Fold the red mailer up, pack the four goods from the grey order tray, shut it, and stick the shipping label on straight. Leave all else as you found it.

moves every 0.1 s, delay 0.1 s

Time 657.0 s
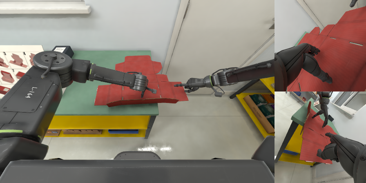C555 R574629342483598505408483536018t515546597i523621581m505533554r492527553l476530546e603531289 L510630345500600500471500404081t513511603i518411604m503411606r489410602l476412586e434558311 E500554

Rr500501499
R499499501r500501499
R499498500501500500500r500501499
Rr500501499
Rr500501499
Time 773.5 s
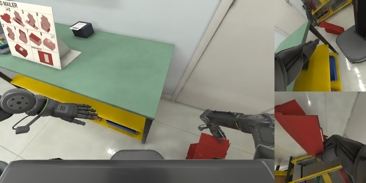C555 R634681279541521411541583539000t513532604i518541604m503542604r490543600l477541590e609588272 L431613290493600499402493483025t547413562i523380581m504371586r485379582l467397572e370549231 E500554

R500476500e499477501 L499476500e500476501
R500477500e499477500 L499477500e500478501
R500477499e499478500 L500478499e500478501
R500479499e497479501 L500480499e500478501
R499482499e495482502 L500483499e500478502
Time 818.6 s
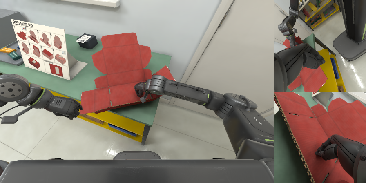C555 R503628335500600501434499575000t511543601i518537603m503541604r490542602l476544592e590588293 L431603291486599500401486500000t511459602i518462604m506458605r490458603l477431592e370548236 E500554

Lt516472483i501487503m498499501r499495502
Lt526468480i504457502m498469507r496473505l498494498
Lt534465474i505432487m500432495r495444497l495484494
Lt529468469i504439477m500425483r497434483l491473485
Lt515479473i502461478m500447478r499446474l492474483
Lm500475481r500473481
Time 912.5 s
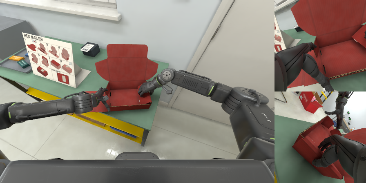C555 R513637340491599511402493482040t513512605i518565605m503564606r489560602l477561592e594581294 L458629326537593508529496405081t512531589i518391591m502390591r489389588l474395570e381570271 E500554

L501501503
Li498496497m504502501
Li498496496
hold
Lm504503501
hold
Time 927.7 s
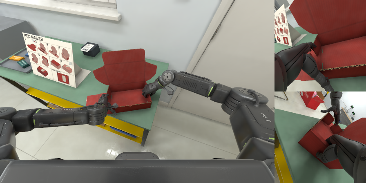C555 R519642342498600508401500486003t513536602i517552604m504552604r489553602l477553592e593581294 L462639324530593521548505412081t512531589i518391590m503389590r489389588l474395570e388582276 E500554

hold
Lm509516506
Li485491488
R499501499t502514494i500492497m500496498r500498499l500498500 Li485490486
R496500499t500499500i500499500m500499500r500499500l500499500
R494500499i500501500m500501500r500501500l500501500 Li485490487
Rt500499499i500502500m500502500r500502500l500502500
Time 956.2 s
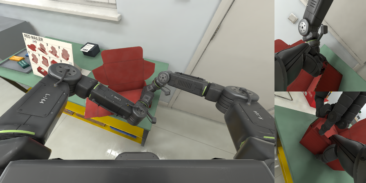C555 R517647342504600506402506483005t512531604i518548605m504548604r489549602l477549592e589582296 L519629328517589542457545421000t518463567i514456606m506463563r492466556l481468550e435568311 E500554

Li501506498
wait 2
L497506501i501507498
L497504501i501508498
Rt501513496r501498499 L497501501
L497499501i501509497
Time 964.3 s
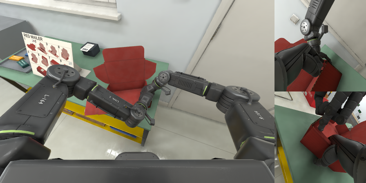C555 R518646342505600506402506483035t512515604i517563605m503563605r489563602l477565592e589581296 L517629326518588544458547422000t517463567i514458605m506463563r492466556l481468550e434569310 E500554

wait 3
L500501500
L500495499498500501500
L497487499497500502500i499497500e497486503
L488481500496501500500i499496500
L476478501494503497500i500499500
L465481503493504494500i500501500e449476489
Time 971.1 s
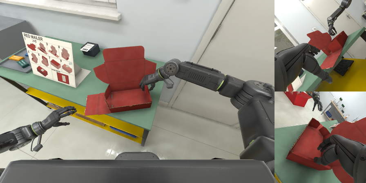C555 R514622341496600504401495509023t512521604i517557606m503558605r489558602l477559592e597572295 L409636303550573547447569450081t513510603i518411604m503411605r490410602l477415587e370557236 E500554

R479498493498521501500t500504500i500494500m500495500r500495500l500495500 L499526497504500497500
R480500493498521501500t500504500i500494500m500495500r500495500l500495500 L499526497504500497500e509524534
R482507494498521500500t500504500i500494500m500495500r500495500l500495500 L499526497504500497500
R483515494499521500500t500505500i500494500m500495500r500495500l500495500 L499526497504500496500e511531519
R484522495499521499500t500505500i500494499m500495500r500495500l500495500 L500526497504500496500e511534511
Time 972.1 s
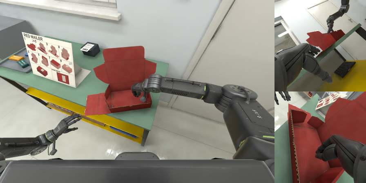C555 R498634337499600501424499565000t512533605i518543605m503543605r489543602l477545592e587582297 L409659302558561554455579459081t513510603i518411604m503411605r490410602l477415587e378580254 E500554

R498532498499508499500t504527486i498484493m501493496 L504521500e513530486
R499525498499506499500t505534479i498479489m501490494 L503516499
R501515499t506531480m501491495 L502510499501499500500e508515492
Rt505526484i497483491m501492496
R501502499t506527482i498483490m501491495
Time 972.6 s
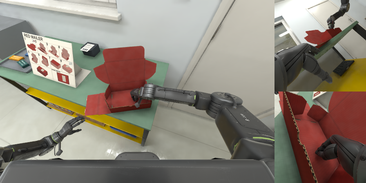C555 R496646337500600499433501574000t511542602i518540605m503541604r489542602l477544592e583590295 L410668302559560555457580459081t513510603i518411604m503411605r490410602l477415587e383591249 E500554

Rt506525483i498483491
hold
hold
R501501499 L503499502
R501502499 L506498505
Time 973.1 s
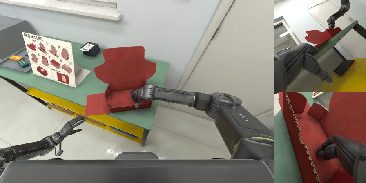C555 R496647337500600500433501574000t512542602i518539605m506543605r489542602l477544592e583590295 L410668302558559555457581459081t513510603i518411604m503411605r490410602l477415587e383592248 E500554

R501504499 L510498509e501501499
R501505499 L513497512
R501506498 L515498514
R501507498 L516498515
L514496514
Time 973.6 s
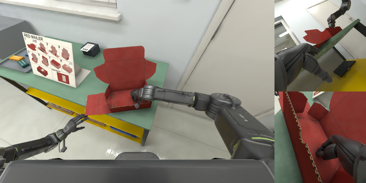C555 R496648337500600500433500574000t512542602i518539604m506542604r489542602l477544592e582591295 L414667307558559555457581459081t513510603i518411604m503411605r490410602l477415587e384593248 E500554

L512492512499501501500
Ri498484491 L508487508
L505481505498501502500
L502478502498502502500
Rm498491496 L501477502498503503500
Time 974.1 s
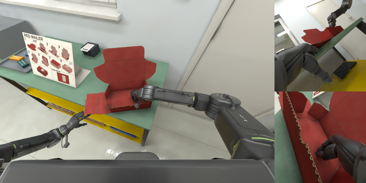C555 R496648337500600500433500574000t512542602i518539604m506541604r489542602l477544592e582591295 L418663311558561554455579458081t513510603i518411604m503411605r490410602l477415587e382590249 E500554

L501477502498503504500m500499500
L501477503498504504500
Rt505527482 L501477503497504504500
L501476503497504504500
L502476504498504505500
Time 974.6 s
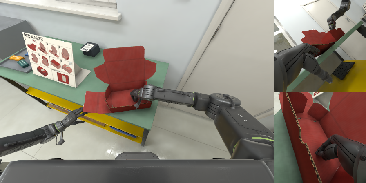C555 R496648337500600500433500574000t512542602i518539604m506541604r489542602l477544592e582591295 L418654312557566549449575458081t513510603i518411604m504410605r490410602l477415587e377579248 E500554

L504476504498505506500
L506477505498505506500
L508477506498506506500
L509477506498506506500
L509478506498506506500
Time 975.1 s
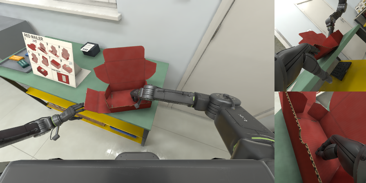C555 R496648337500600500433500574000t512542602i518538604m506541604r489542602l477544592e582591295 L420644314554573543440569460081t513510603i518411604m503411606r490410602l477415587e373570247 E500554

L507481505498504505500
L506485504498503504500m500497500
L504491502i500496499
hold
Li500494498
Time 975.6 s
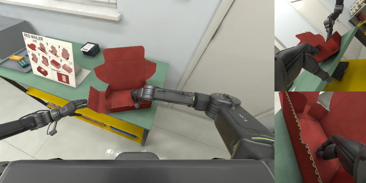C555 R496648337500600500433500574000t512542602i518538604m506541604r489542602l477544592e582591295 L422638316551577538433563461081t513510603i518414605m503410606r490410602l477415587e372564246 E500554

Lm500500499
Li500493498
Li500493497m500501500
L497498498i500493497
L490497496i500493497
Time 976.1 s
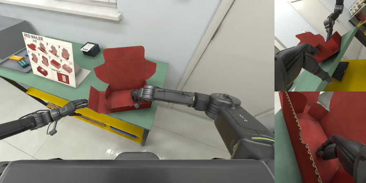C555 R496648337500600500433500574000t512542602i518538604m506541604r489542602l477544592e582591295 L422638316552577538433564461081t513510603i517413605m503410605r490410602l477414587e372564246 E500554

L483496493i500492497
L480497492
L479497492i501493497
L479496491500501500500
L483497492i501498499
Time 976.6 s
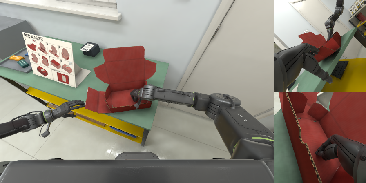C555 R496648337500600500433500574000t512542602i518538604m506541604r489542602l477544592e582591295 L415637313552577538434564461081t513510603i517407603m503410605r490410602l477414587e371562244 E500554

L490498495i501500500
Li500503501
Li500503501
hold
hold
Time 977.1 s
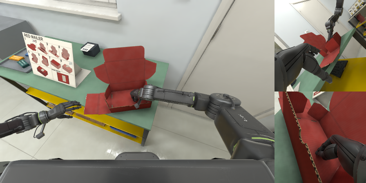C555 R496648337500600500433500574000t512542602i518539604m506541604r489542602l477544592e582591295 L411637312552577537433564461081t513510603i518413605m503410605r490410602l477414587e371560243 E500554

L505490504499504503500t500498501i500502501m500503500r500503500l500503502
L510482509498507506500t500496501i500504500m500505500r500506500l500505502
L514476514498510508500t500495501i500503500l500504502
L516477516498511508500t500495501i500503500m500505500r500505500l500502501
L519485518498511508500i500504500m500505500r500506500l500502501
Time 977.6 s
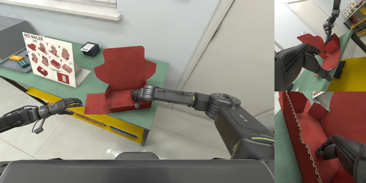C555 R496648337500600500433500574000t512542602i518539604m506541604r489542602l477544592e582591295 L414631315550581531426558466078t513507604i518418606m503415605r490416602l477418589e371558243 E500554

L523496518498511507500m500505500r500506500l500501501
L525503519499510507500i500504500m500505500r500506500l500502501
L527507519499510506500i500503500m500505500r500506500l500502501
L528507519499511506500t500498500i500503500m500505500r500506500l500504502
L528507519499511506500t500498499i500503500m500505500r500505500l500504502
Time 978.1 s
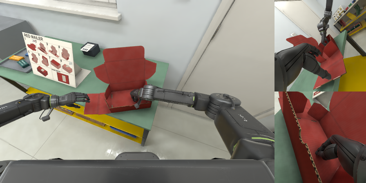C555 R496648337500600500433500574000t512542602i518538604m506541604r489542602l477544592e582591295 L424631322545586522416550477068t513503605i518423606m503422605r490425602l476421590e372563249 E500554

L527507519499511507500t500497500i500503500m500505500r500505500l500504501
L526508519500510507500t500497500i500503500m500505500r500505500l501505501
L525511515500507505500t500496500i500503500m500505500r500505500l500504500
L525515510500504503500i500503500m500505500r500505500l500502499
L524518507i500503500m500505500r500505500
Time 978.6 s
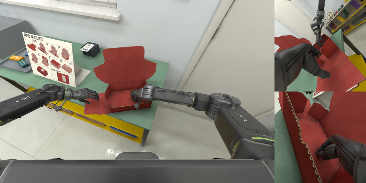C555 R496648337500600500433500574000t512542602i518538604m506541604r489542602l477544592e582591295 L434635330541590514410542489057t513498605i518428606m504430605r490432602l478430593e377571260 E500554

L523519505t499497500i500504500m500505500r500505500
L516514503t499497500i500504500m500505500r500505500l500502499
Lt500496500i500504500m500505500r500505500l500505500
L503502500i500505500m500505500r500505500l500506500
Lt500496500i500505500m500505500r500504500l500506500
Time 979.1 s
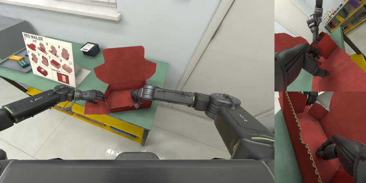C555 R496648337500600500433500574000t512542602i518538604m506541604r489542602l477544592e582591295 L441641331540591514410542490046t513494605i517433606m504437605r490440602l477433592e380576265 E500554

Lt500496500i500506500m500505500r500504500l500505500
Lt500496500i500506500m500505500r500504500l500505500
Lt500495500i500506500m500505500r500504500l500505500
Lt500494500i500507500m500505500r500504500l500505500
Lt500494500i500507500m500505500r500504500l500505500
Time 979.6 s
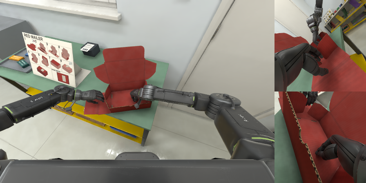C555 R496648337500600500433500574000t512542602i518538604m506541604r489542602l477544592e582591295 L441641331540591514410542490032t513488605i517442606m504445605r490446602l477441592e380576265 E500554

Lt500493500i500507500m500506500r500504500l500505500
Lt500493500i500507500m500506500r500504500l500505500
Lt500493500i500507500m500506500r500504500l500505500
Lt500493500i500507500m500506500r500505500l500505500
Lt500493499i500507499m500506499r500505500l500505500
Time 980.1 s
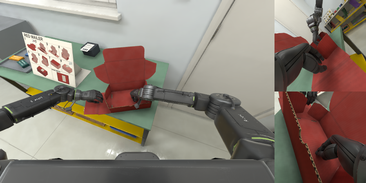C555 R496648337500600500433500574000t512542602i518538604m506541604r489542602l477544592e582591295 L441641331540591514410542490013t513479605i517452606m504454606r490452602l477449592e380576265 E500554

L503500500t500493499r500505500l500505500
L509501501t500494500m500502500l500505500e503500506
L514502502t500495500
L517503503t500496500
L518503504t500495500
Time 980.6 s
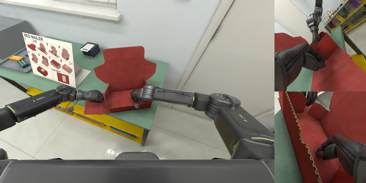C555 R496648337500600500433500574000t512542602i518538604m506541604r489542602l477544592e582591295 L444642332540591514410542490000t513470605i517458605m504458606r490458602l477456592e381576266 E500554

L518503503t500495500
L518502503t500495500
L519502502t500493498i500504499m500502499
L519502502t502481492i499511496m500505497
L520503503t503473486i498516493m500507496
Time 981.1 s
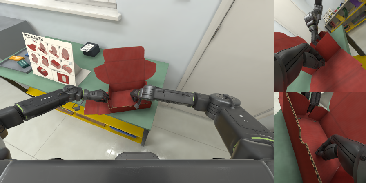C555 R496648337500600500433500574000t512542602i518538604m506541604r489542602l477544592e582591295 L451643333540591514410541490000t513465605i518457606m504459605r490458602l477456592e383578269 E500554

L520502503t504474486m501507496
L519501504t504477487i498514493
L519501503t503487494i498509496m501504498
L519501504t504482491i498511495m499506497
L519501503t506471481i497519490m499509494
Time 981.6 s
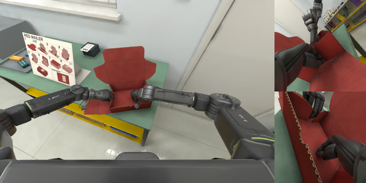C555 R496648337500600500433500574000t512542602i518538604m506541604r489542602l477544592e582591295 L459644335540591514410541490000t512460603i518459605m504459605r490458602l477456592e386581273 E500554

L519501504t506471481
L517501503
L512500502m498510495
hold
hold
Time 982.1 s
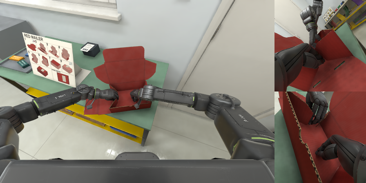C555 R496648337500600500433500574000t512542602i518538604m506541604r489542602l477544592e582591295 L466645336540591514410541490000t512459602i518458605m507458605r490458602l477457592e389582276 E500554

Lm497510494
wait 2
L504500501
L508500502
L511500503
L512500503
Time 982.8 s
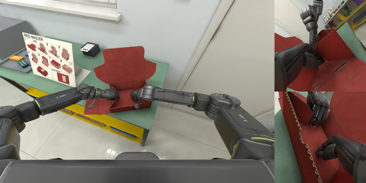C555 R496648337500600500433500574000t512542602i518538604m506541604r489542602l477544592e582591295 L467645337540590514410542490000t512459602i518458605m507458605r490458602l477457592e390582277 E500554

L509499503
Lt505473483i497518490m498509495
Lt503480489i498514493m498507496
Lt502488495i498509496m497505498
Lt502489495
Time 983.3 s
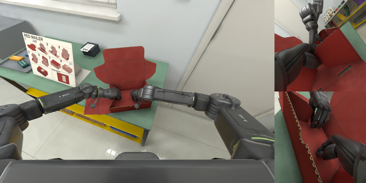C555 R496648337500600500433500574000t512542602i518538604m506541604r489542602l477544592e582591295 L470645338540591514410541490000t512460602i518459605m506458605r490458602l477457592e391583279 E500554

hold
Li500510496
Lt504489495i500510496m501504497
hold
L500496500t503488495
L499490500
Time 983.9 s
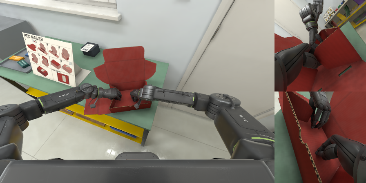C555 R496648337500600500433500574000t512542602i518538604m506541604r489542602l477544592e582591295 L470645338540591514410542490000t511460603i517458606m503459605r490458602l477457592e391583279 E500554

L497480501
L496472501t504487494i500511495
L492468501
L488468498
L483471496t503484492i497510495m500506497
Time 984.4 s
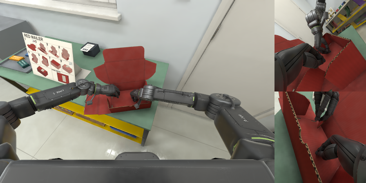C555 R496648337500600500433500574000t512542602i518538604m506541604r489542602l477544592e582591295 L468635338540591514410541490000t512459602i520460605m504458605r490458602l477457592e388578278 E500554

L480475494t504481490i496511495m500507497
L476483491t504479487i496513494m501508496
L472491489t505477485i496514492m502509495
L469497487t502493497i497506497m501504498
L468500487t503487493i498510495m499506497
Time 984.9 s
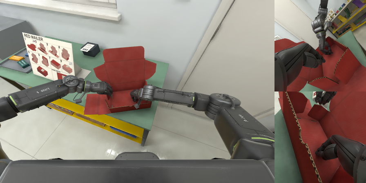C555 R496648337500600500433500574000t512542602i518538604m506541604r489542602l477544592e582591295 L458627335540591515410541490000t513456601i519460605m506459605r490458602l477456592e382571272 E500554

L470503488t504476484i497518491m499509495
L472506489t506476483
L477514489t506478485i499517491m502509495
L482521490t504490495i499509496m502505498
L487524492t504492496
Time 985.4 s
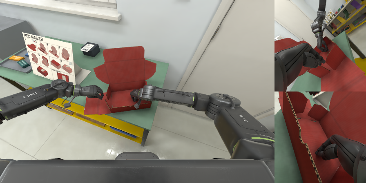C555 R496648337500600500433500574000t512542602i518538604m506541604r489542602l477544592e582591295 L446630330540590514410542490000t511453599i517463604m502459605r490458602l477456592e378569264 E500554

L490522494t503493497i499506497
L494515497t503498499i499504498m501503498
hold
Lt503496499i499505498
Lt506478485i497516491m501509494
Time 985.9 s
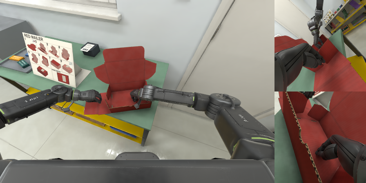C555 R496648337500600500433500574000t512542602i518538604m506541604r489542602l477544592e582591295 L442637328540590514410542490000t512454600i518461604m503459605r490458602l477456592e378572263 E500554

hold
Lt502494497i498507497m500505498
Lt502487492i498510495m498506497
Lt504479485i497514492m499509495
Lt505483489i498513493m501508495e500492506
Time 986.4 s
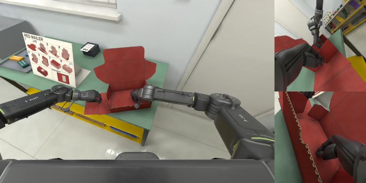C555 R496648337500600500433500574000t512542602i518538604m506541604r489542602l477544592e582591295 L442637328540591514410542490000t511453600i517462604m503459605r490458602l477456592e378572263 E500554

Lt506482488i499513493e500487510
L501499500t506480486i498513492m501508495e500483512
Le501484512
Li498513493e502483513
Le502483513
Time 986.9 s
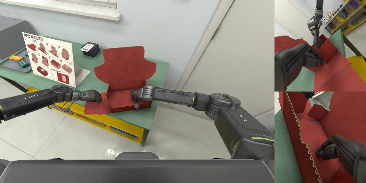C555 R496648337500600500433500574000t512542602i518538604m506541604r489542602l477544592e582591295 L442637328540590514410542490000t513452599i517464603m505460604r490458602l477456592e378567266 E500554

L500499500t504482488i498511494m499507496r499498501l499498501e502484512
L499497500498497501500t501502501i500495502m499492502r498485504l495486503
L499495500497492502500t499537508i502468505m499465504r499464503l497467499
L498492500495487502500t501552506i501452502m500455502r499461501l499464496
L497490501494483503500t498556504i501454499m499461501r501467496l503471493
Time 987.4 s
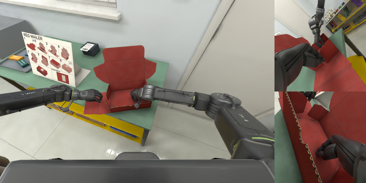C555 R496647337500600500433500574000t512542602i518538604m506541604r489542602l477544592e582590295 L442635328538591514410540484003t511462603i519451607m502443608r488435606l472435594e378560269 E500554

L496488501494482503500t502535497i498472496m501482498
L497488502494481503500m501490498r501492497l502493496
L499492502493481503500
L500496503492481502500
L501499504492481502500m500499499
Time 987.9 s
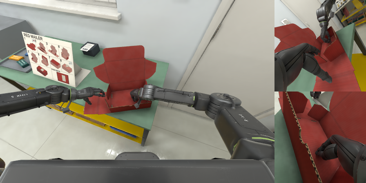C555 R496647337500600500433500574000t512542602i518538604m506541604r489542602l477544592e582590295 L440631329530594515416533457081t513510604i517412605m503411606r489410602l477415587e375556264 E500554

L502500504492480501500
L504500504492481501500
L504501504492481501500
L503501503493483501500
L503500503494484501500
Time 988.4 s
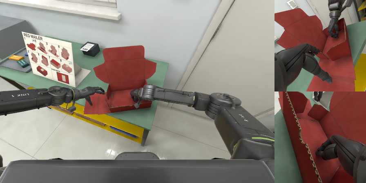C555 R496647337500600500433500574000t512542602i518538604m506541604r489542602l477544592e582590295 L441632331525596511432525431081t513510603i517412605m503411605r489410602l477415587e376551266 E500554

L502501503493484501500
L502501503492483502500
L503503502491482502500e503501507
L504505502491481500500
L505506502492481498500e500515502
